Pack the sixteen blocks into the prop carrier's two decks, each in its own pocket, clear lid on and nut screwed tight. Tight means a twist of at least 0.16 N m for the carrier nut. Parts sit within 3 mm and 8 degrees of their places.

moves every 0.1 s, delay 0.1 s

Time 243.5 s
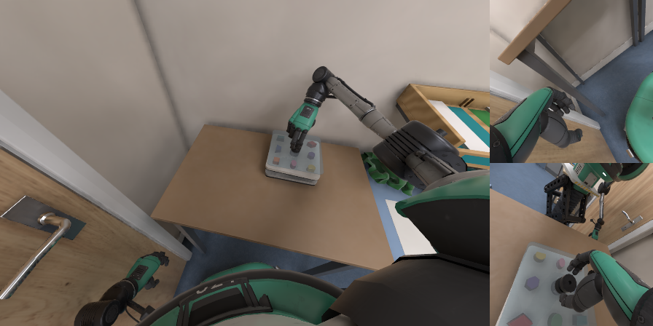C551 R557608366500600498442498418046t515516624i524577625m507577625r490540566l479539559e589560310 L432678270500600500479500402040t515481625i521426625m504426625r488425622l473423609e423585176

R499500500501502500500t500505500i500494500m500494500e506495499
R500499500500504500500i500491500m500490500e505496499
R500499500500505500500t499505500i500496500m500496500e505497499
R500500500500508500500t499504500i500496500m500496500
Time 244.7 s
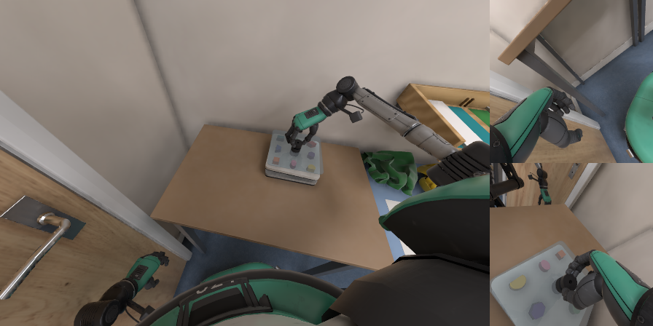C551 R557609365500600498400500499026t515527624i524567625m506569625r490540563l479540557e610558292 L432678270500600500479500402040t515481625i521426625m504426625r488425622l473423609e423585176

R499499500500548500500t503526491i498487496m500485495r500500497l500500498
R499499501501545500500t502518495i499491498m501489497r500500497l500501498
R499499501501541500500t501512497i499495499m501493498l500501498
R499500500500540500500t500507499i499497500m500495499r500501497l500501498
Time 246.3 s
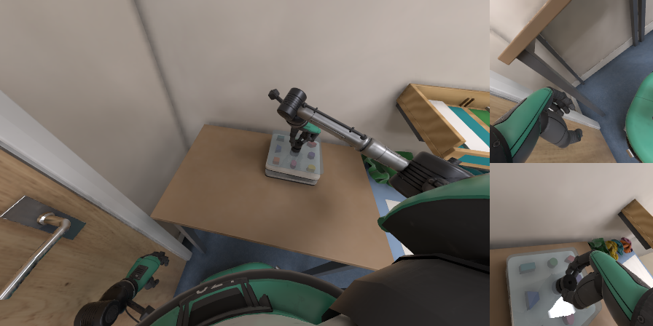C551 R556608367500600500590500543028t515525624i524567625m506570626r490543556l478542551e598568299 L432678270500600500479500402040t515481625i521426625m504426625r488425622l473423609e423585176

R501500499499527500500t501509498i499495499m500492498e492460524
R501501499499532500500t501511498i499494499e485464523
R501500499499527500500t501512497m500491497e486474517
R500500499500514500500
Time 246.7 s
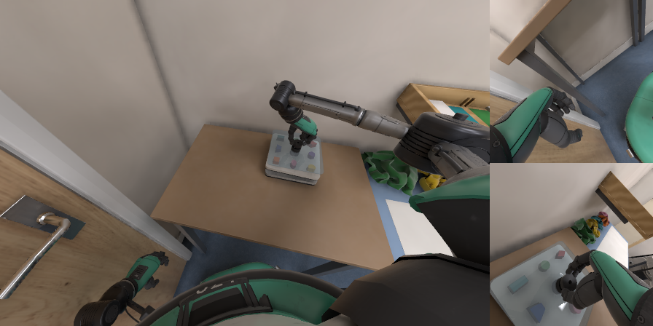C551 R556608367500600500600500502028t515525624i524568625m506570626r490543556l478542551e594551310 L432678270500600500479500402040t515481625i521426625m504426625r488425622l473423609e423585176

R500500499
hold
Rt501514497
R500500499499499500500t500507499i499497499m500496499
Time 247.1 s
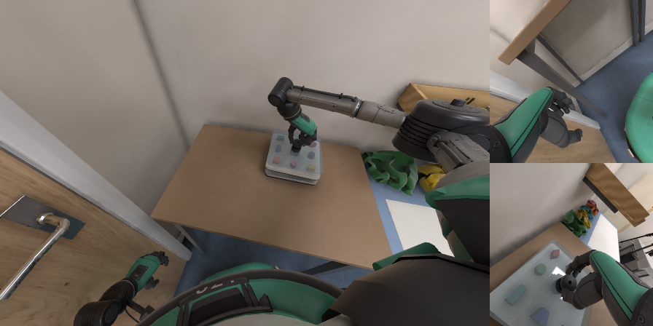C551 R557608367500600500599500490028t515525624i524567625m507569625r490543556l478542551e592548312 L432677270500600500479500402040t515481625i521426625m504426625r488425622l473423609e423585175

R500500499499498500500t500501500i500501500m500500501
R500500499500496500500t500499500m500501500
R499500499500493500500t500499500i500502500m500502500
R499500499500486500500t499498500i500502500m500502499
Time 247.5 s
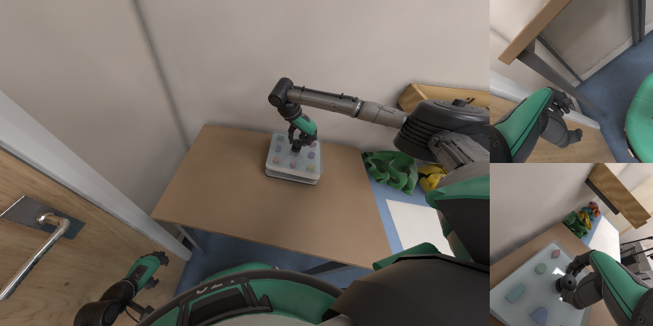C551 R557608367500600499600499494031t516523624i524569625m507571626r490543556l478542551e592548312 L432677270500600500479500402040t515481625i521426625m504426625r488425622l473423609e423585175

R500500500500476500500t499497500i500503500m500503500
R500500500500466500500t499493500i500508500m500506500r500499502l500499501
R500499500500456501500i500507500r500497504l501497503e528488482
R500499499500451501500t500496500m500503500r500498506l501498505
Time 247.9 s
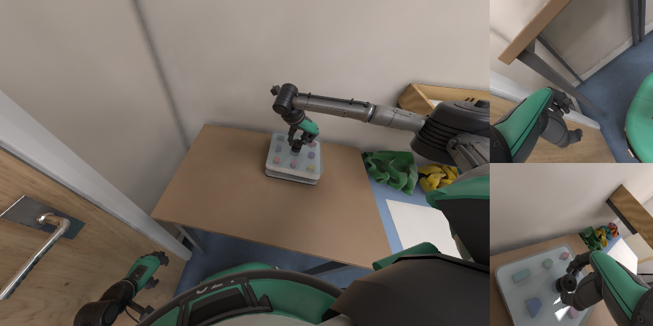C551 R556608367501600499594500534041t515519624i524575625m507576626r490542557l478541552e598547308 L432678270500600500479500402040t515481625i521426625m504426625r488425622l473423609e423585175

R500499499501449501500r500499503
R499500498501449500500r500500502l500500502
R499500499501449500500r500500502l500500502
R500499499500449501500
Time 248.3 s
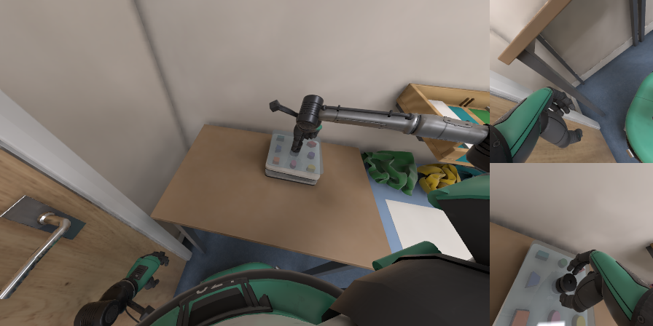C551 R556609366501600499544501590046t515516624i524577625m507577626r490540562l479539556e612542297 L432678270500600500479500402040t515481625i521426625m504426625r488425622l473423609e423585176

R501499499500449501500r500500502
R501499499500452501500r500500502l500500502
R501499500500458502500r500500502
R501499501500462502500r500500502
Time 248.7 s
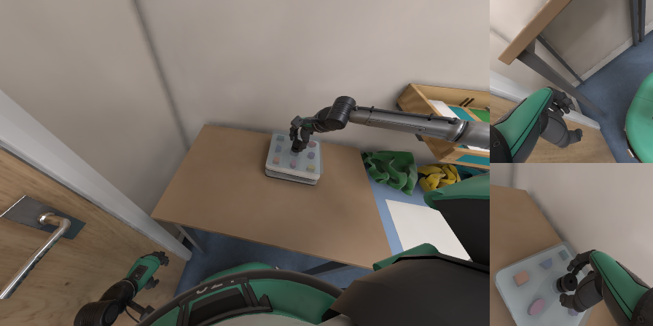C551 R556609366501600498473502596046t515516624i524578625m507577626r490540565l478539558e620538285 L432678270500600500479500402040t515481625i521426625m504426625r488425622l473423609e423585176

R501499501501463501500
R502499501501464501500
R502499501500464501500
R501499501499461501500e491501516
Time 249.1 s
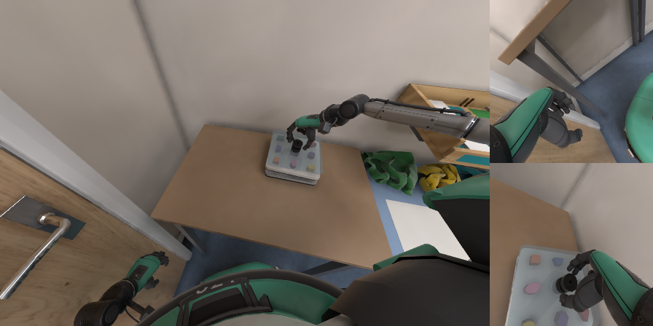C551 R556609365501600499426502567046t515516624i524578625m507577626r490540566l478539559e621538284 L432678270500600500479500402040t515481625i521426625m504426625r488425622l473423609e423585176

R500499501500458501500
R500498502500455501500
R500500500500452500500
R500500500500450500500
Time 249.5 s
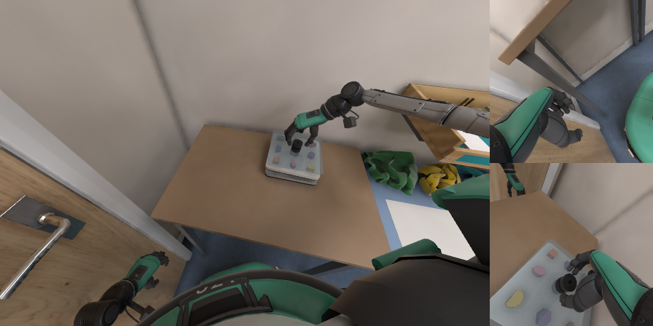C551 R556608365500600499400500510046t515516624i524578625m507577626r490540566l478539559e616539292 L432678270500600500479500402040t515481625i521426625m504426625r488425622l473423609e423585176

R501500500499449500500
R501500501499452500500
R500499501500459499500e466502528
R500500500500472499500
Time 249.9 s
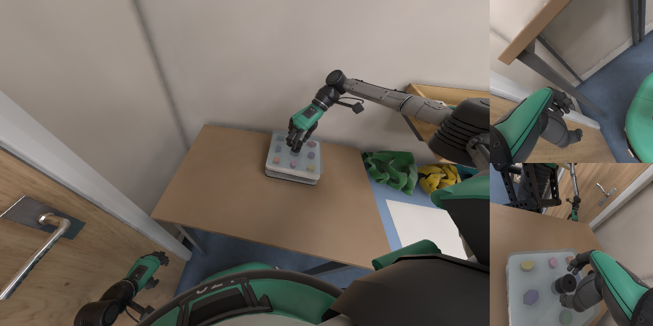C551 R557608365499600499419498442046t515516624i524578625m507577626r490540566l478539559e603544305 L432678270500600500479500402040t515481625i521426625m504426625r488425622l473423609e423585175

hold
R501500500499497499500
hold
R501499500500500499500
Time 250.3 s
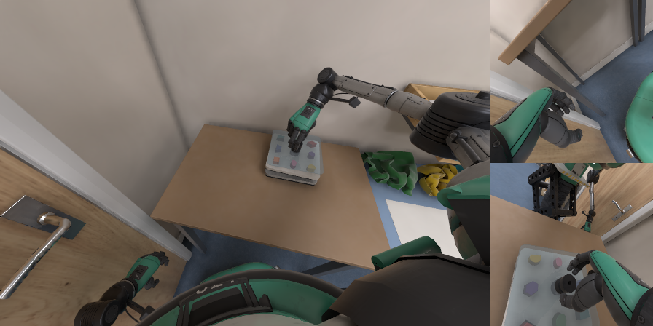C551 R557608366499600498431498428046t515516624i524578625m507577626r490540566l478539559e596544310 L432678270500600500479500402040t515481625i521426625m504426625r488425622l473423609e423585176

R500499500
Rt500501500m500499500
R500500500500501500500t500505500i499494500m500494500
R500500500500502500500i499490500
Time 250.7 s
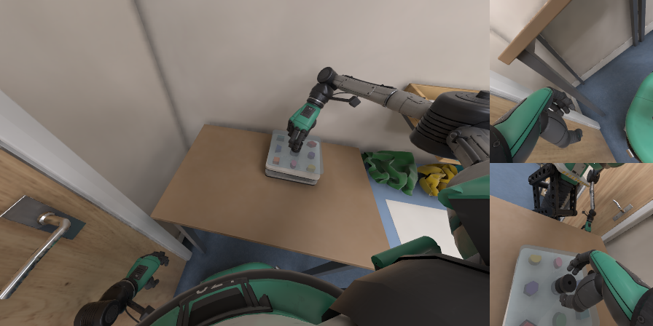C551 R557608366500600499430499428045t515516624i524577625m507577626r490540566l478539559e596544310 L432678270500600500479500402040t515481625i521426625m504426625r488425622l473423609e423585176

R500500500500503500500t500505500i500495500m500494500
R500500500500504500500t500504500i500495500m500495500
R500500500500507500500t500504500
R500500500500511500500t500504500m500499500
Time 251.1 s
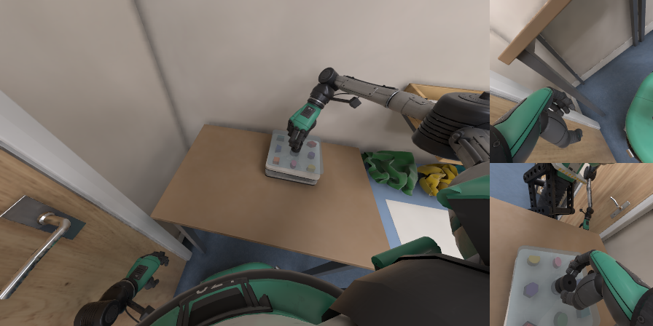C551 R557608366500600498427499432032t515522625i524569625m507570626r490540566l478539559e597544310 L432678270500600500479500402040t515481625i521426625m504426625r488425622l473423609e423585176

R500500499500519500500t501517496i499493498m499491497r500500498l501500499
R500500499500529500500t503532489i498485495m499483493r500500497l501500497
R500500499500539500500t504534487i498484495m499482492
R500499500501547500500t504530489m499483493r500500497e534489468
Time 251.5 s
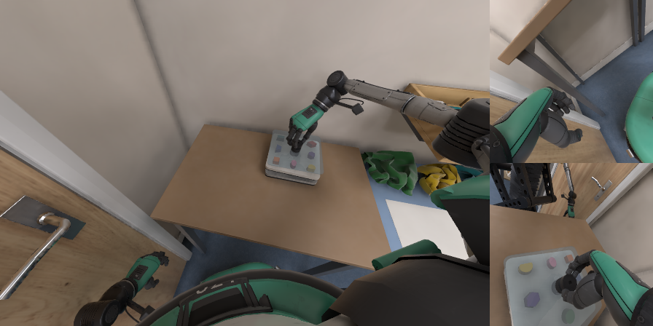C551 R557609365501600498408500461027t515525624i524567625m506569625r490540564l479539557e604543305 L432678270500600500479500402040t515481625i521426625m504426625r488425622l473423609e423585176

R499499500501551500500t503526492i498487497m499485495r500500497l501501498
R499499500501552501500t502521494i498489498m499487496l501501498
R500499500500548501500t501517495i499492498m500489497r500500497l500501498
R500500500500542500500t501512497i499494499m500492498l500500498
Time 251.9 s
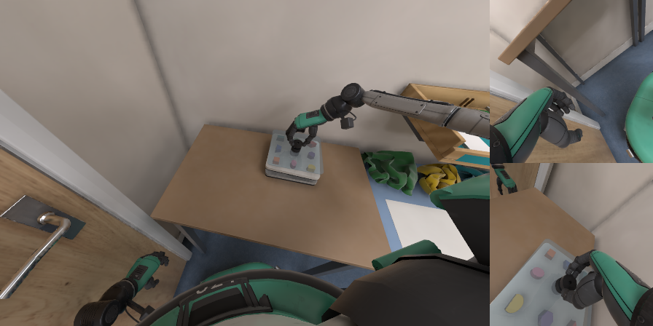C551 R556609365500600498406501534027t515525624i523567625m506569626r490540561l479540555e617539291 L432678270500600500479500402040t515481625i521426625m504426625r488425622l473423609e423585176

R500500500500538500500t501507498i500496499m500494498r500501497l500500498
R499500499501536500500t500505499i499497499l500501498
R499500499500535500500t500504499i500498499m500495498
R500500499500536499500t501506499i499497499m500494498r499501500l500501500
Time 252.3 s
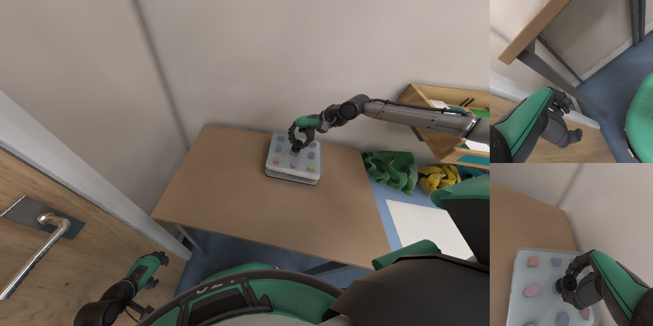C551 R556609365500600498439501580029t514524624i524567625m506569626r490541558l479541552e621537283 L432678270500600500479500402040t515481625i521426625m504426625r488425622l473423609e423585175

R500501500500539499500t503510498i499495499m500491497
R500501500500543499500t503516496i499492498m500488496r500501500
R500500500500547499500t503521494i499490497m500486495r500501499l500500499e487505521
R500500501500550499500t503520495r500501498
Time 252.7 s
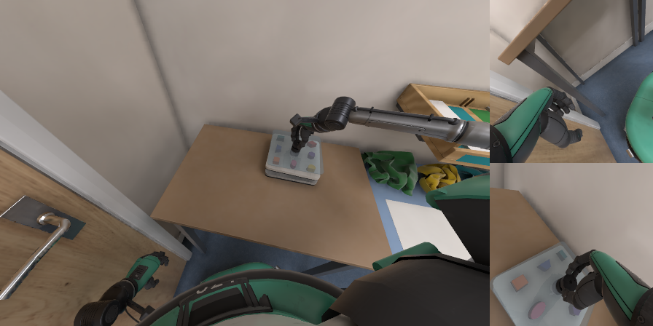C551 R556609366499600499496501600028t515525624i524567625m506570626r490542558l478541553e620538285 L432678270500600500479500402040t515481625i521426625m504426625r488425622l473423609e423585176

R501500501499552499500t502518495
R501500500499553498500i498491498
R501500500499552498500t502517496m499487496l500501499e466509535
R501500500499552498500t501516496i498492498m499488496
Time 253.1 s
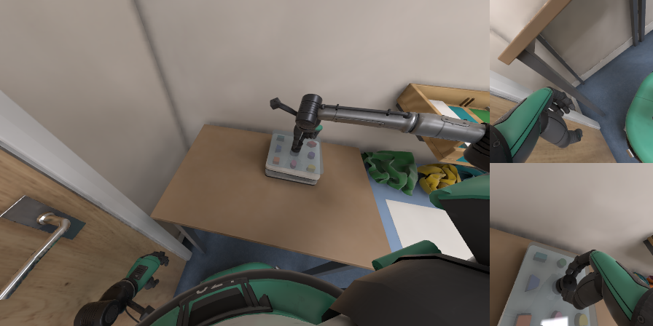C551 R556609367499600500566501575027t515525624i524567625m507569626r490543556l478541551e611542297 L432678270500600500479500402040t515481625i521426625m504426625r488425622l473423609e423585175

R501500500499552499500t501515496m499489496
R500501499499552499500t501514496i499494498m500491497
R500500499498548499500t501512497i499495499m500492497e468509520
R500500499498542499500e474500516
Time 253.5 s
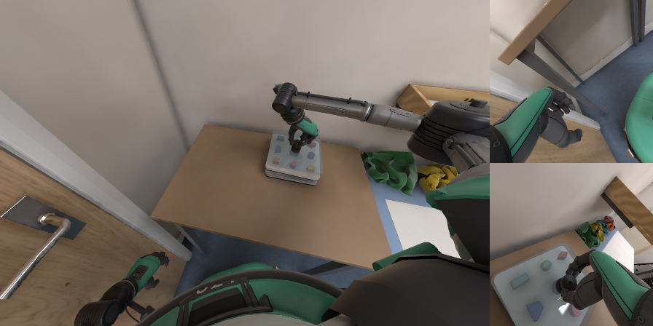C551 R557609367500600500600500508028t516525624i524567625m506569625r490543556l478542551e597547309 L432678270500600500479500402040t515481625i521426625m504426625r488425622l473423609e423585176

R500500499499528499500t501516496i499493498m499489496e483495511
R500500499500512499500t501519495i499491498m499488496
R500500499500503500500
Rt501520495m500488496
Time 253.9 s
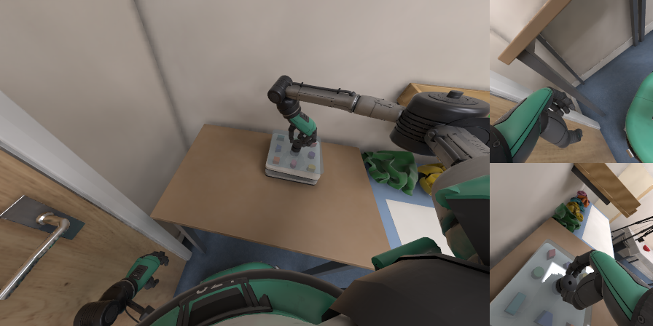C551 R557608367501600500597499475027t516525624i524566625m506569625r490543556l478542551e590546314 L432677270500600500479500402040t515481625i521426625m504426625r488425622l473423609e423585175

R499500499t500518495m500489496
R499500499499499500500t500509498i499496499m500495498
R499500499499498500500t500499500i500501500m499500500
R499500499500495500500m500501500
R499500499500492500500t500498500i500501500m500501500
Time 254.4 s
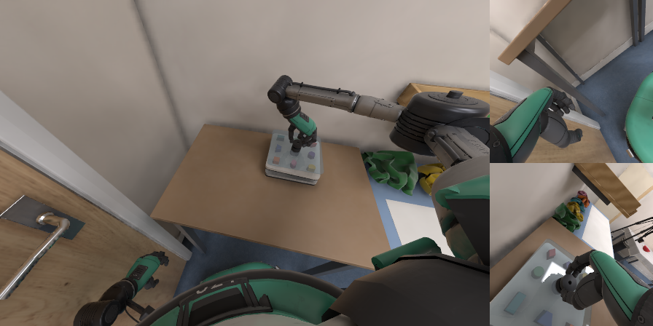C551 R557608367500600499597499476030t516524624i524568625m506570626r490543556l478542551e590546314 L432677270500600500479500402040t515481625i521426625m504426625r488425622l473423609e423585175

R499500499500485500500t499498500i500502500m500502500
R499500500500475500500t500497500i500503500m500503500
R500500500500464500500t499494500i499509500m500507500r500499504l500499501
R500499500500455500500l501497503e528488483
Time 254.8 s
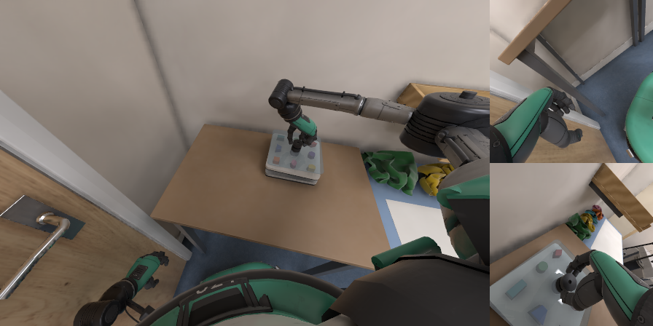C551 R556608367501600499600500505035t516521624i524571625m506573626r490543556l478542551e593545312 L432677270500600500479500402040t515481625i521426625m504426625r488425622l473423609e423585175

R500499499500450501500i500505500m500504500r500497504l501498506
R499499499500448501500r500499505l501499504
R499500498501447500500r500499505l500500502
R500500499501448500500r500500504l500500502
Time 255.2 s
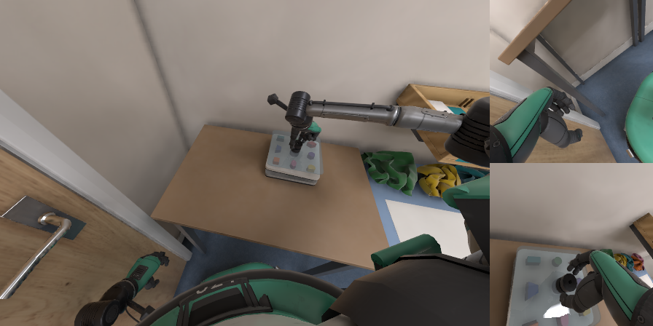C551 R556609367500600499569501572046t515517624i524578626m506578626r490540562l479540556e606541303 L432678270500600500479500402040t515481625i521426625m504426625r488425622l473423609e423585176

R500500499500448501500
R501499499500448501500r500500501
R501499499501451501500r500500501l500500502
R501499499500455502500
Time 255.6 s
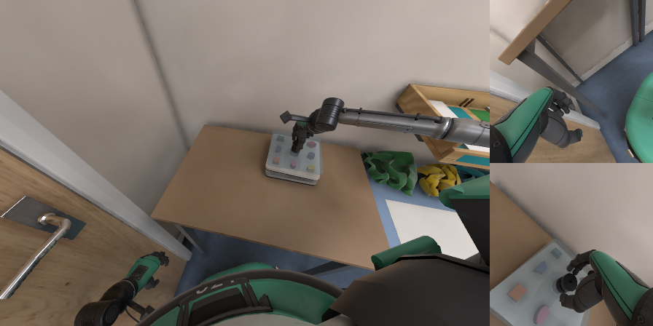C551 R556609366501600498499502600046t515516624i524578626m506578626r490540565l478540558e618538289 L432678270500600500479500402040t515481625i521426625m504426625r488425622l473423609e423585176

R501499500500459502500
R502499501500462501500
R502499501500464501500l501499501
R502499501500464501500
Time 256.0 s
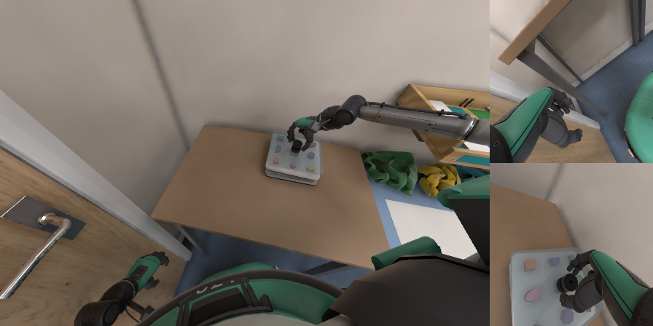C551 R556609365501600498442502581046t515516624i524577626m506578626r490540566l478540559e621537283 L432678270500600500479500402040t515481625i521426625m504426625r488425622l473423609e423585176

R502500501500463501500
R501499501500462501500e490500518
R500500501500459501500
R500499502500453501500
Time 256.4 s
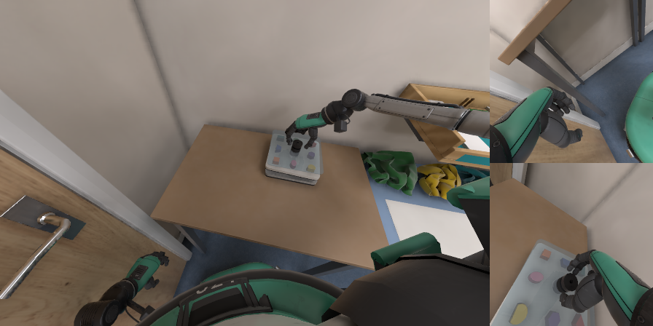C551 R556609365501600498407501537046t515516624i524577626m506578626r490540566l479539560e619537288 L432678270500600500479500402040t515481625i521426625m504426625r488425622l473423609e423585176

R500500501500449500500
R501499501500448500500
R501499500499450500500
R500500500499456500500
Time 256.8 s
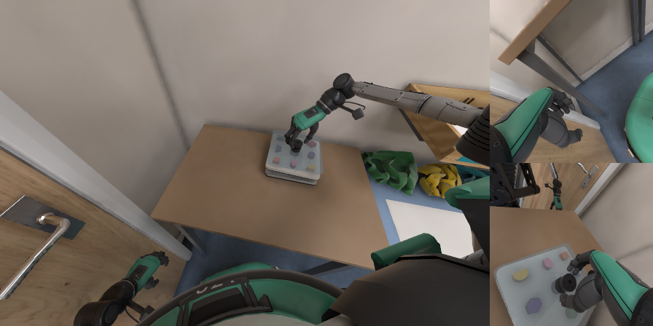C551 R557608365499600499407499464046t515516624i524577626m506578626r490540566l479539560e608540301 L432677270500600500479500402040t515481625i521426625m504426625r488425622l473423609e423585175

R500500500500468499500
R501500500500484499500
R501500500
hold
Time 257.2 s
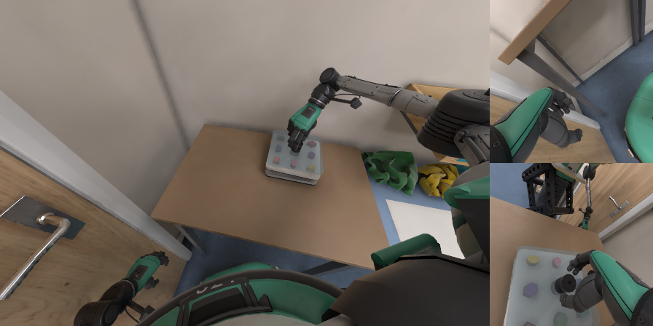C551 R557608366499600499427499432046t515516624i524577626m506578626r490540566l479539560e598542309 L433678270500600500479500402040t515481625i521426625m504426625r488425622l473423609e423585175

hold
R500500500500501499500t500505500i500495500m500494500
R500500500500502499500e501496500
R500500500500504500500i500494500m500494500
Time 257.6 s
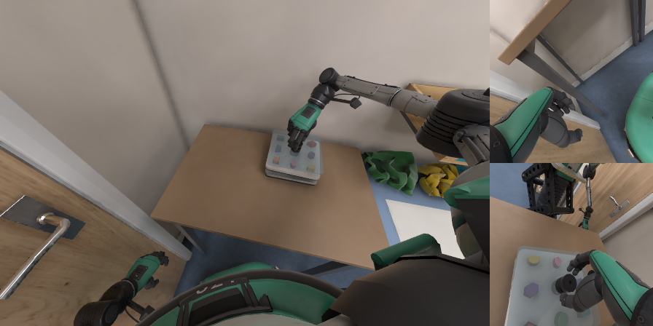C551 R557608366500600499426499432041t515518624i524575626m506575626r490540566l479539560e598542309 L432678270500600500479500402040t515481625i521426625m504426625r488425622l473423609e423585175

R500500500500505500500t500504500i500494500m500494500
R500500500500508500500
R500499500500514500500t500503500
R500499499500524500500t500506499i499496499m500495498l500500499
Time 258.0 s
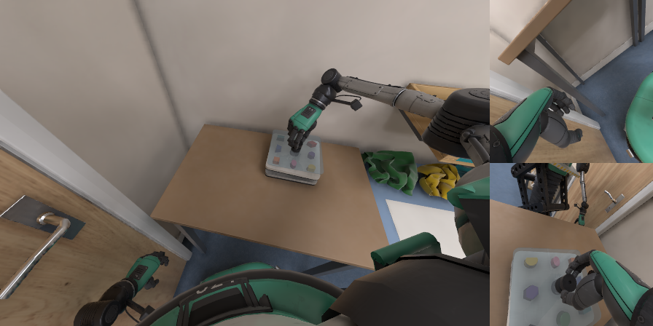C551 R557608366500600499420499440032t515522624i524569626m506570626r490540566l479539560e599541309 L432678270500600500479500402040t515481625i521426625m504426625r488425622l473423609e423585175

R500500499500533500500t502523494i498488497m500487495r500500498l500500498
R500500499500542500500t504537486i497481494m499480491r500500497l501500497
R500500500500549500500t504535486i498483494m499481492r500500497e532490466
R500499500501552500500t504532489i498484495r500500497l501501497
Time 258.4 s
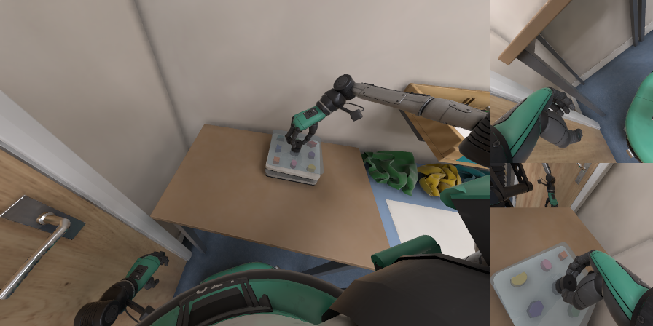C551 R556609365501600498401501490027t515525624i523566625m506568625r490540564l479539558e609540300 L432678270500600500479500402040t515481625i521426625m504426625r488425622l473423609e423585176

R500499500501551500500t503527491i498486496m500484494r500500497
R500500500501545501500t502522494i498489497m500487496r500500497l500500498
R500500500501539501500t502516496i499492498m500490497r500500497l500500498
R500500500500536500500t501511498i499494499m500492498l500500498
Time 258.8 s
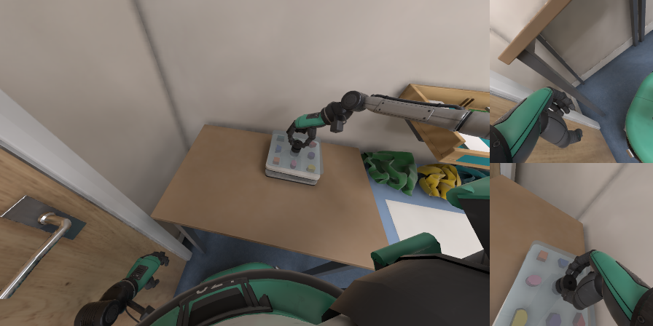C551 R556609366500600498418501557027t515525624i524566625m506569626r490540561l479539555e619537287 L432678270500600500479500402040t515481625i521426625m504426625r488425622l473423609e423585176

R500500500500536500500t501508498i500496499m501493498r500501497l500501498
R500500499500536500500t501506499i499497499m501494498l500501498
R500501499500537499500t501503499i500498499m500495498l500501499
R500501500500541499500t502504499m500494498r499502500l500501500
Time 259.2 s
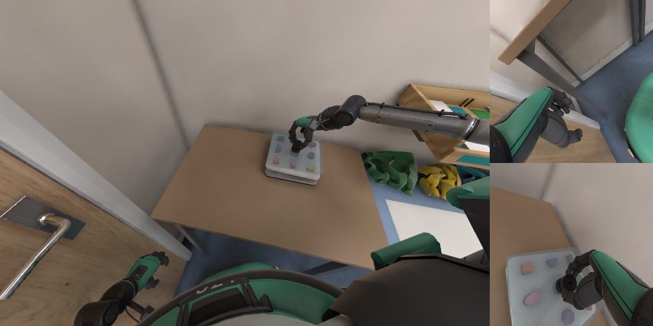C551 R556609366500600498459501591029t514524624i524567625m507570626r490541558l479540552e621536283 L432678270500600500479500402040t515481625i521426625m504426625r488425622l473423609e423585176

R500500500500544499500t502508498i499495499m499491497
R500500500500548499500t502515496i498492498m500488496e484504525
R500500500500551499500t503523494i498487497m499484495
R500500500500552499500t503525493i498486496m500484494r500501499l500500499
